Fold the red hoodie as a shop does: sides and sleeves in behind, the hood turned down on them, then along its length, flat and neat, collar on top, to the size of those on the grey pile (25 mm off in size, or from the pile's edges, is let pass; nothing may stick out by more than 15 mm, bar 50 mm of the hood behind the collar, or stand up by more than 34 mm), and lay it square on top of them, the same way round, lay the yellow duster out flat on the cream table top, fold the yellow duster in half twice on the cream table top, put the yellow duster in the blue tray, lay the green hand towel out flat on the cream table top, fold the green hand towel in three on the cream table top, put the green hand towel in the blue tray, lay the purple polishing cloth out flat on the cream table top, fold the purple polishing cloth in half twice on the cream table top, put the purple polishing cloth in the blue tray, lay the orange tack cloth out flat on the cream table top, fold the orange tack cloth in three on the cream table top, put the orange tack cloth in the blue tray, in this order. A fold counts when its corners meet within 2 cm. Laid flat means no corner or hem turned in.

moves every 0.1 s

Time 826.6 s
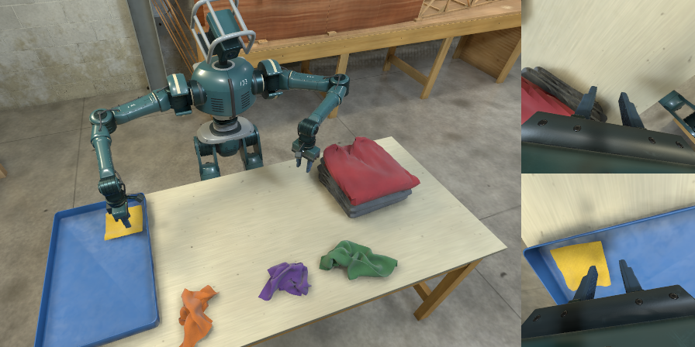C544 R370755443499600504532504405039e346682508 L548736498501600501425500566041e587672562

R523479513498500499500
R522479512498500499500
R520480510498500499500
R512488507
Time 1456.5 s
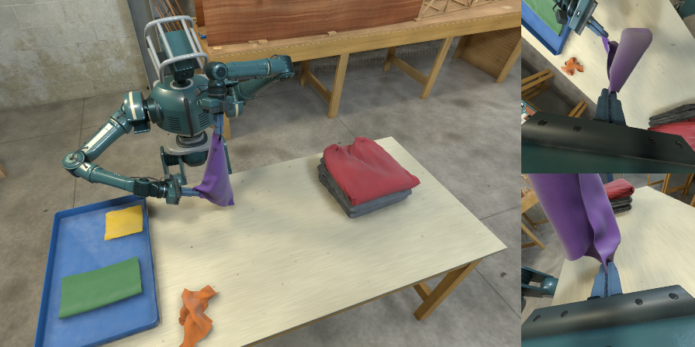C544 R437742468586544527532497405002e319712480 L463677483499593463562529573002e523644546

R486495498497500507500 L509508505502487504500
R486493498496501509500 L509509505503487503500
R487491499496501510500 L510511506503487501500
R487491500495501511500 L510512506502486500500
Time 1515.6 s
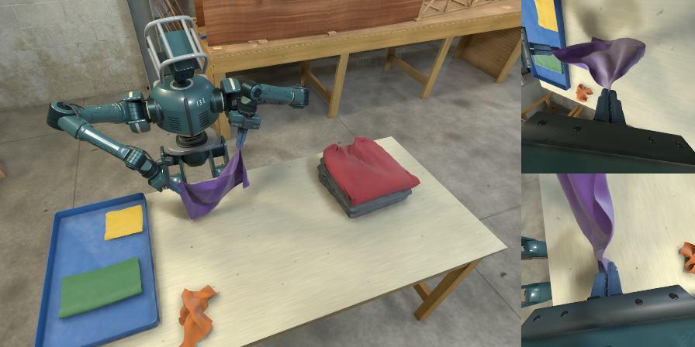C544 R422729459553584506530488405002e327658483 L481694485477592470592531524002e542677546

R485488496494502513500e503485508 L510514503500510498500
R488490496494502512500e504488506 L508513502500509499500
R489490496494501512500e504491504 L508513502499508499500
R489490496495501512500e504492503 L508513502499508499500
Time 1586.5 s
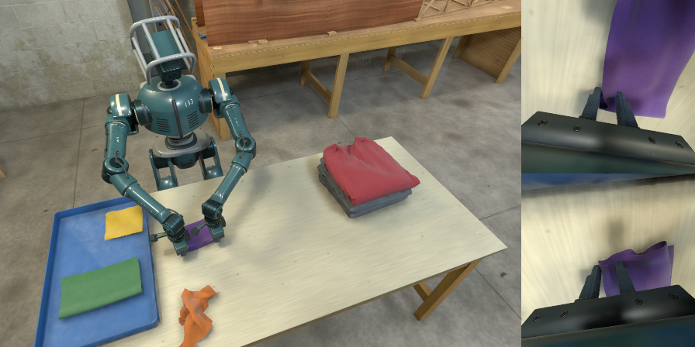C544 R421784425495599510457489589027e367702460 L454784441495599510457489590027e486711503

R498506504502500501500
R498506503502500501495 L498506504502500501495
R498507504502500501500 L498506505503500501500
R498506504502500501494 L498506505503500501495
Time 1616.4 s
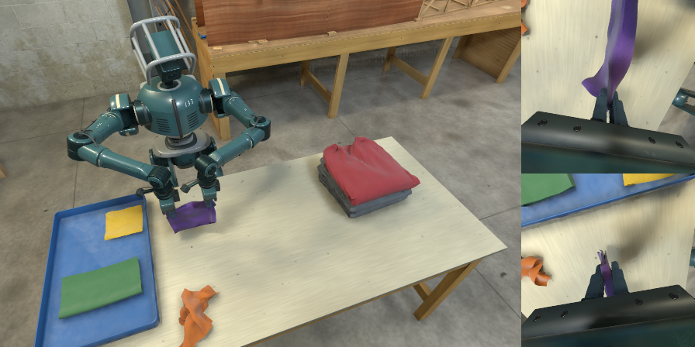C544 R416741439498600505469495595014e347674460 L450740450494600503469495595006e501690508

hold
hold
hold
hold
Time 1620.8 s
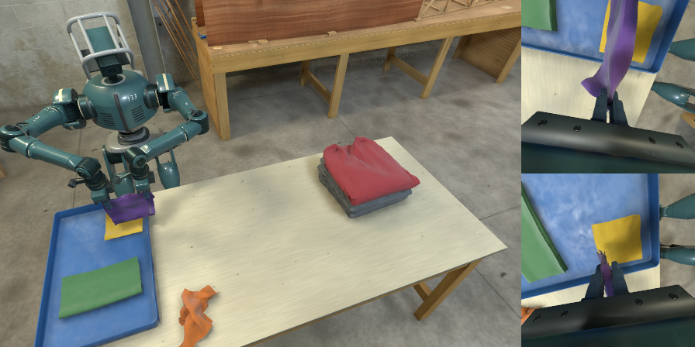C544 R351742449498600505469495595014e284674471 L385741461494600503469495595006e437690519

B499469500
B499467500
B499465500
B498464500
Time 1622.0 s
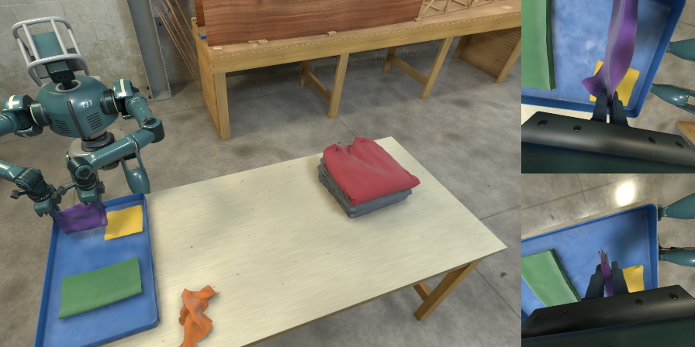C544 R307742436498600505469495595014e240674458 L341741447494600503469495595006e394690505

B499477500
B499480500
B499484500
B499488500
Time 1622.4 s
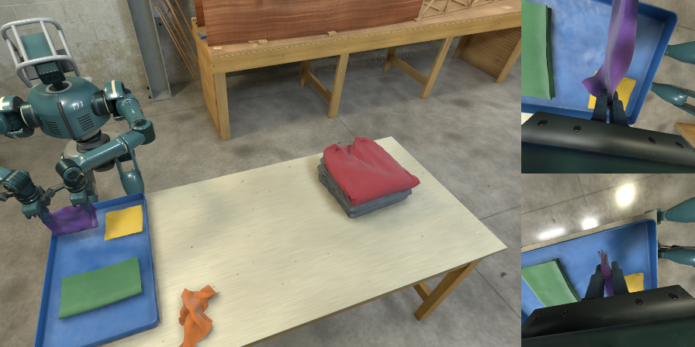C544 R299742434498600505469495595014e231674456 L333741445494600503469495595006e385690503

B500492500
hold
hold
hold
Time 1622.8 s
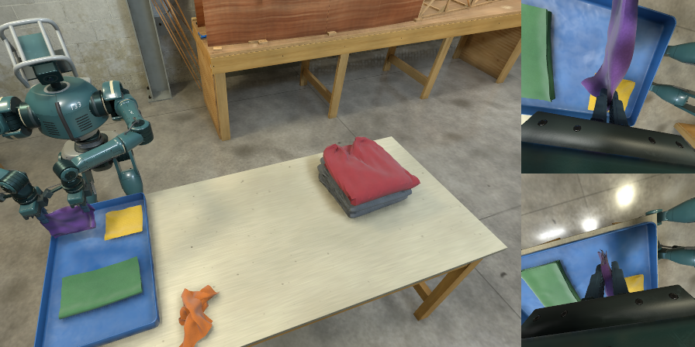C544 R298742433498600505469495595014e229674455 L332741445494600503469495595006e383690502

hold
hold
hold
hold
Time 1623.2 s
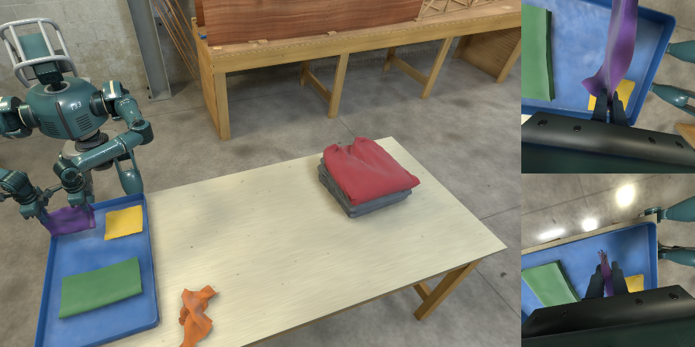C544 R298742433498600505469495595014e229674455 L332741445494600503469495595006e383690502

hold
hold
hold
hold
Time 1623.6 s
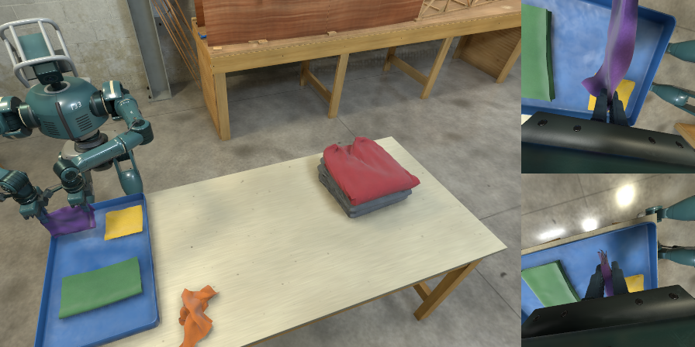C544 R298742433498600505469495595014e229674455 L332741445494600503469495595006e383690502

hold
hold
hold
R501510489499500500500 L502511490499500500500
R503520479497500499500 L504522480497500499500
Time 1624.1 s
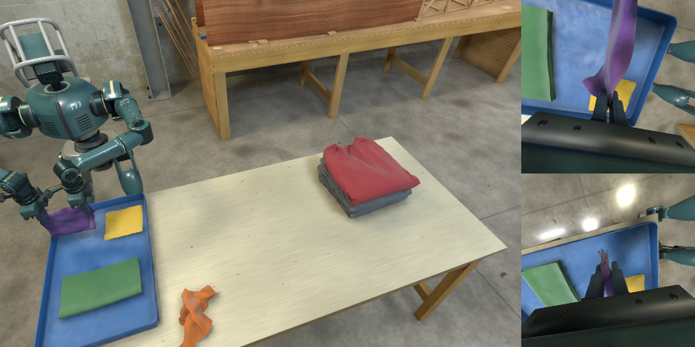C544 R298743431498600504469495595014e230675455 L333742443494600502469496595006e382691501

R504525476496500499500 L505526476497500499500
R503524478496500499500 L504525478497499499500
R502520485497500499500 L503521486497499499500
R502517493497500499500 L502517492497500499500
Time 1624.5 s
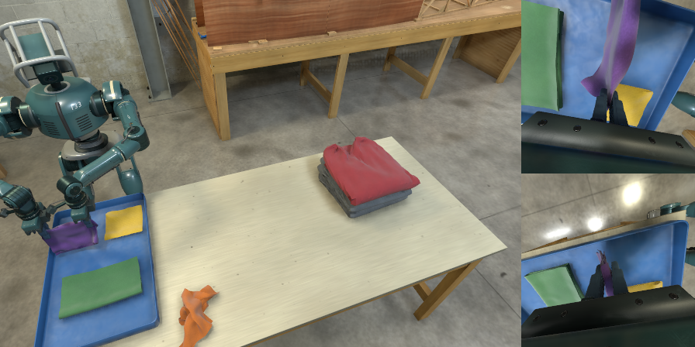C544 R300753422500600500469500595014e233681453 L335753434495600498468500595006e378696499

R503515496497499499500 L502515495497500499500
R502514496498500499500 L501514497497500499500
R500511500498500499500 L500512501
R499508505 L498509506499500500500
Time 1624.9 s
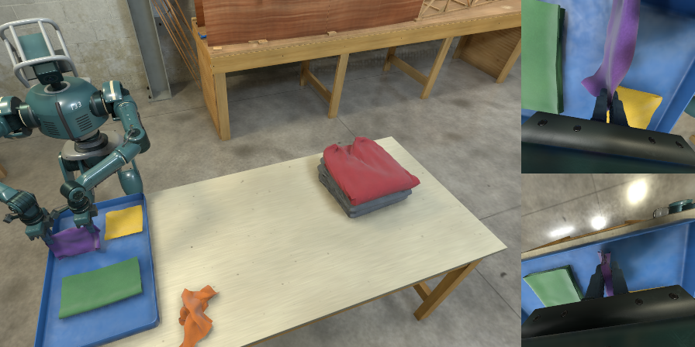C544 R300760421501600496468504595014e234684453 L335760433497600495468504595006e378699499

R498506507 L498505508
R498506507499500500500 L498505508499500500500
R497506509 L497506509
R496505511 L496506511
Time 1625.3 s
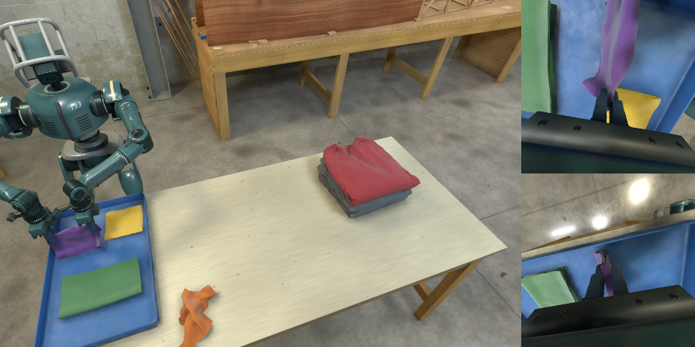C544 R299762425501600495468505595014e232684453 L334762437497600493468505595006e381700501

R496506511 L496505512
R496507511 L496506511
R495508512 L496507511499500500500
R495508512 L497508512
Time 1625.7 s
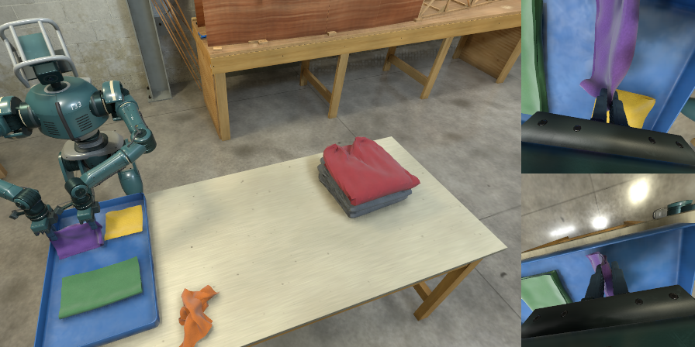C544 R297765430501600495468506595014e229684453 L332765442497600493468506595006e383701502

R496508512499500499500 L497508512499500499500
R496508512 L496508512
R495509513 L496508512
R496510512 L497509512
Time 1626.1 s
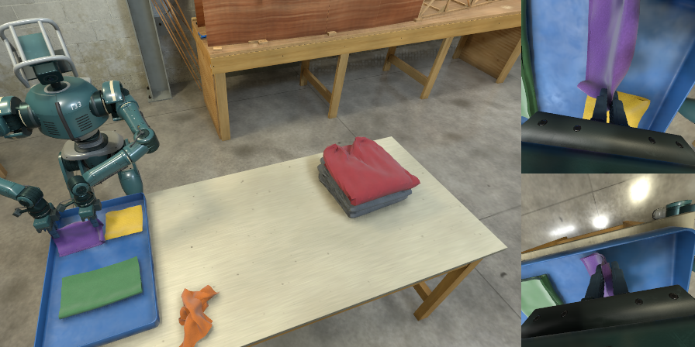C544 R295769435502600494468507595014e226685453 L330768447498600492468507595006e385702504

R496511512 L496509512
R496511512 L496509511
R496510511 L496509510
R497509510e501500500 L496510510
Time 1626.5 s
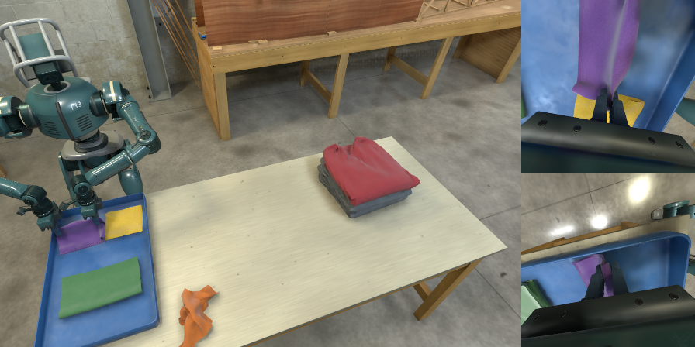C544 R293774440502600494468507595014e225687453 L329773452498600492468507595006e386705505

R497509509 L497510509
R498509508 L497508508
R498506505 L498504505
hold
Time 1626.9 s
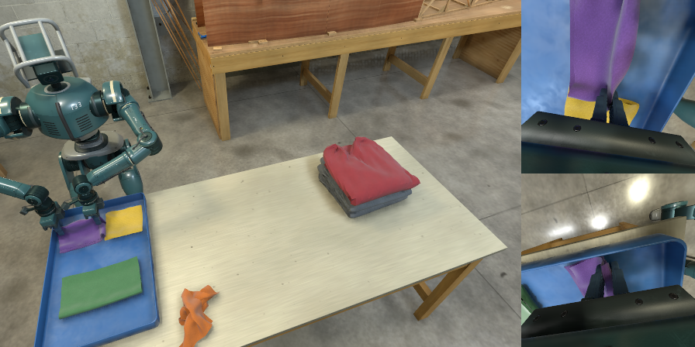C544 R292777444502600494468507595014e225687453 L327776455498600492468507595006e387706506

hold
R500502502 L500503501
R499504505 L499505503
R499505506 L498505505
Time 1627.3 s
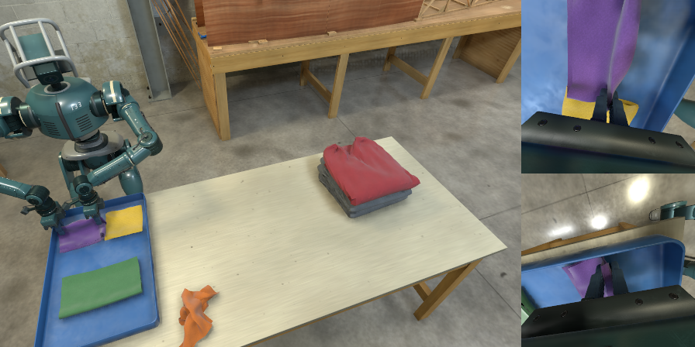C544 R292779445502600494469507595014e225688453 L327777456498600492468507595006e387707506

R499505505 L498505505501501501500
R499505505501500501500 L499506505
R499504504 L499505505
R500502502 L499503503
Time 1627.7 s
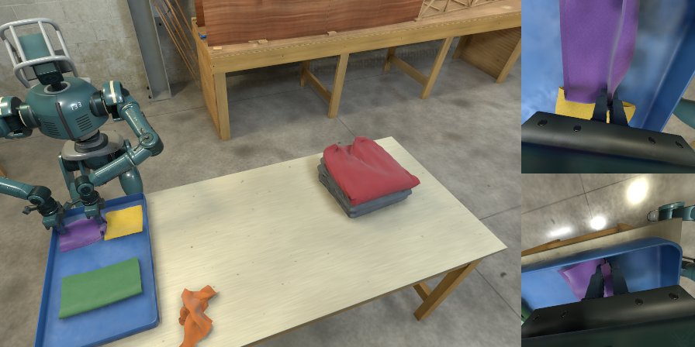C544 R292781447501600494468506595014e226689453 L326779458497600493469506595006e387708507

R500501501 L500501501
hold
hold
R500500501503500501514 L498500503504500501514
R499500503506501501516 L497500506507500501524
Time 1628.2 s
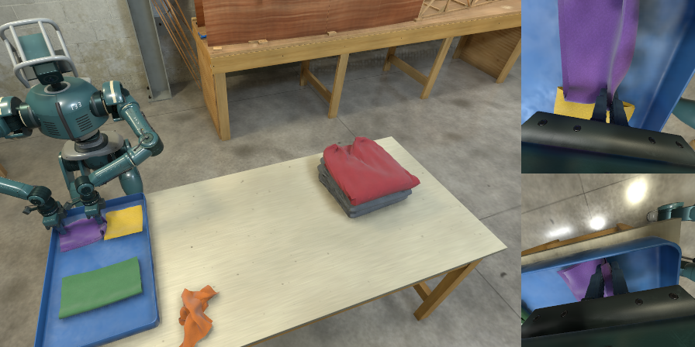C544 R292781447501600496469504595015e226689453 L326780459496600495469503595011e387709506

R499500504507500501500 L497500506507500502500
R498500504506500502518 L498499506506500502522
R498499506506500502500 L498498506506500502500
R498498507507500502515 L498498506506500502516
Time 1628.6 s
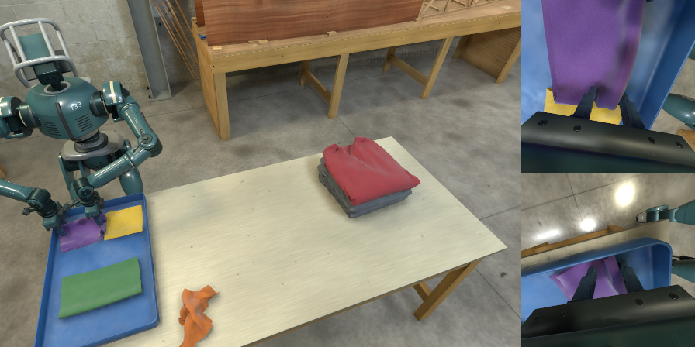C544 R291781449498600506469494595042e226690453 L325779462493600505469493595042e386709506

R498498506506500502500 L498499506506500502500
R498498506504500502515 L498499506505500501515
R498499506503500501500 L498499507503500501500
R498499506502500500508 L498498507502500501507
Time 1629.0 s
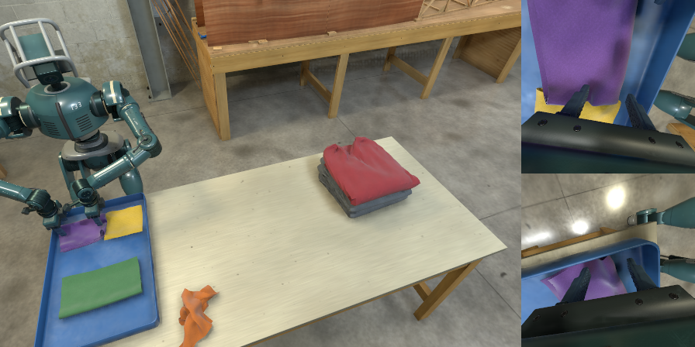C544 R290780452496599513469486594066e226691453 L324779464491599512469486594066e386710506

R498499505 L499499504
R499499503501500501500 L500499502501500500500
L500500501
R500500500500500500500
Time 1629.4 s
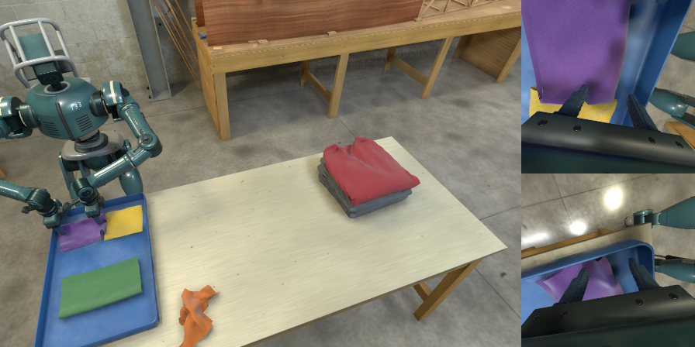C544 R289779453495599515469484594070e226691453 L324778466490599514469484594070e386710506

hold
hold
R500494500 L500494500499501500500
R500488500499500500500 L501488500
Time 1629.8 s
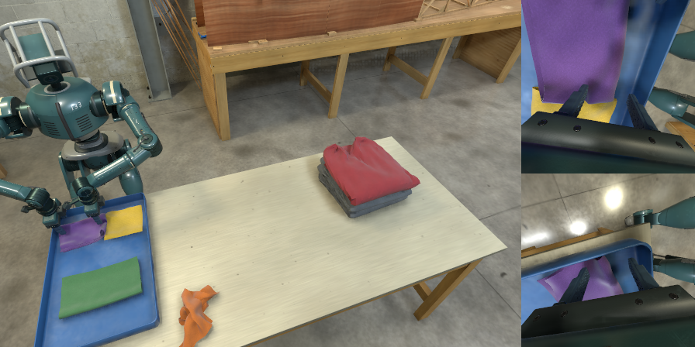C544 R289778453495599514469485594070e225690453 L324777466491599513470485594070e386709506

R500485500 L501486500499500499500
R501485500499500499460 L502486500498500499460
R504485504498501499460 L507484503498500499460
R507483509498503499460 L513482507498500500460
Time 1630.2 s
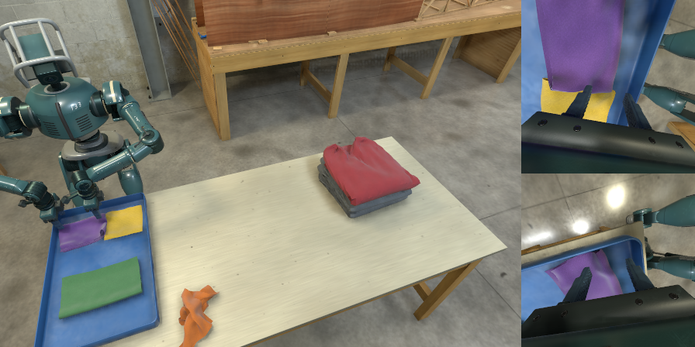C544 R291771455497599512470488595057e224686453 L326770467492599510470488595052e389706507

R509482511498504500463 L515481509498500500500
R509482511498504500500 L515481509498500499500
R509483511498504499500 L514480508498500499500e514485511
R509482511498504499500e507482502 L514481509
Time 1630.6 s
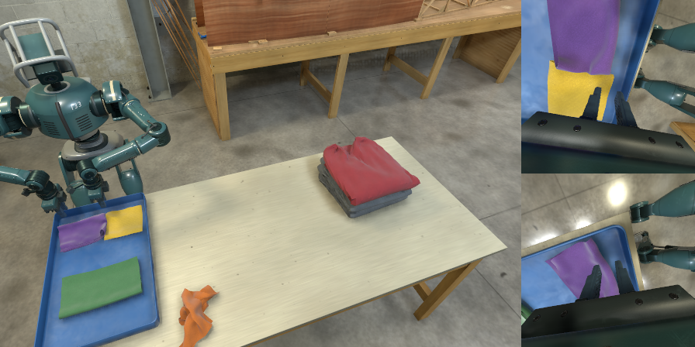C544 R294763460498600509476491597025e225681454 L333761471493599507470491595026e396700512

R510482512498504500500e516465506 L514481508498500499500
R508484512499503500500e525447514 L514483507
R504490506499502500500e518460513 L509489505
L503496502500500500500
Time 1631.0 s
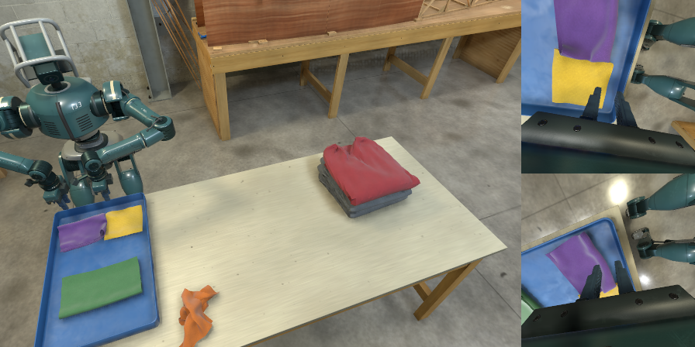C544 R297757464498600506480494598025e233664458 L337755474493600505470493595026e400696517

R499500499 L499500499
hold
R500500499500500500503 L499501498500500500503
R500504490500498500500 L497503489499499500500
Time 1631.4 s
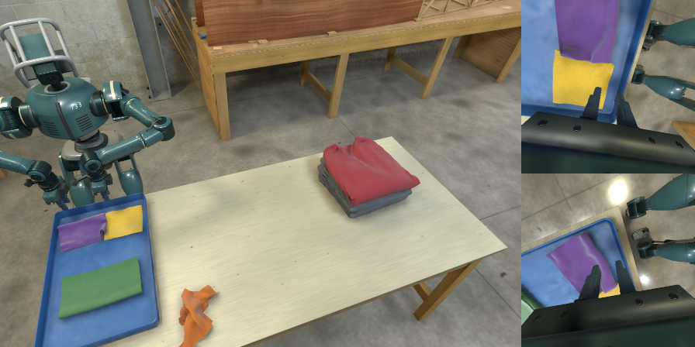C544 R297757463499600506480493598028e233664458 L337755473493600505469493595028e400696517

R501508479499496499500 L494505478498499499500
R501510476499496499500 L493506474498499499495
R500509476499496500500 L493506474498499499500
R500509476499495500500 L494505475497499499500
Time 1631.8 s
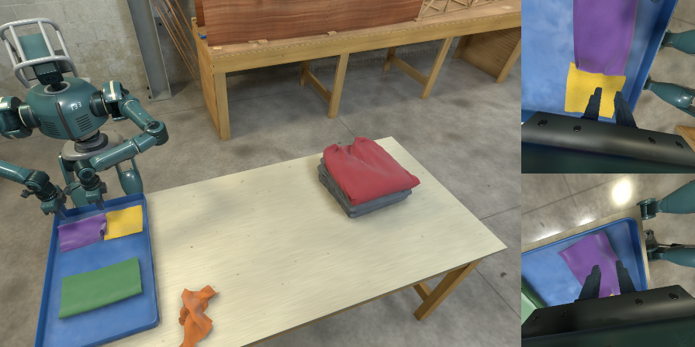C544 R297761452499600505474494596028e233669456 L334758461495600502468497595024e394698511

R500509476498495500500 L494505474
R500509476498496499500 L494506474497499500500
R500509476499496499500 L493506475497499500500
R501511478 L494506479
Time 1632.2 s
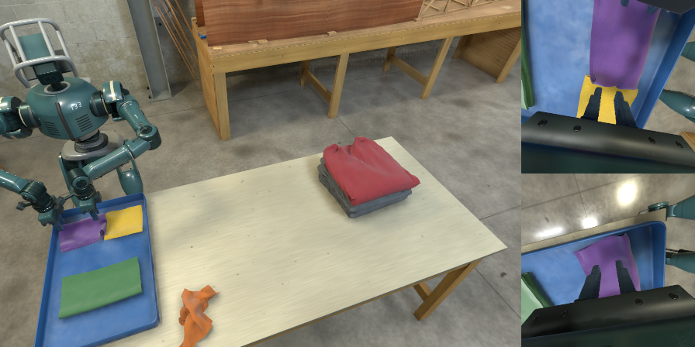C544 R297765443499600504468496595028e234674455 L332760451495600499467500594024e388699505

R502514480499499500500 L495506483499500501500
R502516481 L496506485499500502500
R502517480 L495505486498500503500
R502517479 L495505486
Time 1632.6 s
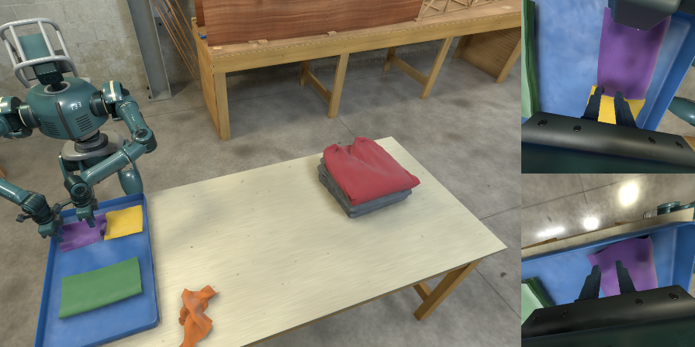C544 R299773432499600503467497594028e237680454 L329763444492600497467500594024e383701503

R502515481 L496505487499500502500
R501508489 L498503492
R500502496
hold
